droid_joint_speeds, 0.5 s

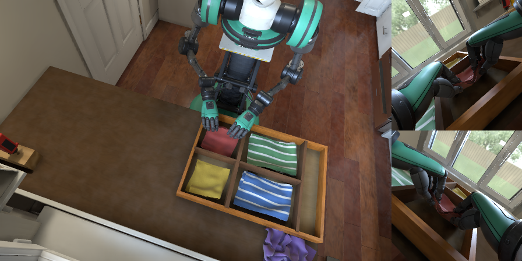R joints 11 20 -28 119 7 -44 22, 516 -29 780, 38 30 -87, 84 27 46, 0, tips 16 36 125, 23 50 126, 5 49 126, -13 47 122, -27 49 110. L joints 6 13 -20 120 11 -46 9, 515 48 780, 38 -29 -88, -85 26 -46, 0, tips 16 -37 126, 23 -51 126, 5 -51 127, -13 -49 122, -27 -49 109. Torso joints 190. Base. Camera 1083 -18 1764, -47 -8 -88, -30 95 7

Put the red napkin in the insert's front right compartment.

[-0.01, 0.01, 0.00, 0.00, 0.04, -0.06, 0.01, 0.99, 0.000, 0.000, 0.000, 0.000, 0.000, 0.000, 0.000, 0.000, 0.000, 0.000, 0.000, 0.000, 0.000, 0.000, 0.000, 0.00, 0.00, 0.00, 0.00, 0.03, -0.09, 0.02, 1.00, 0.000, 0.000, 0.000, 0.000, 0.000, 0.000, 0.000, 0.000, 0.000, 0.000, 0.000, 0.000, 0.000, 0.000, 0.000, 0.000, 0.000, 0.000, 0.000]
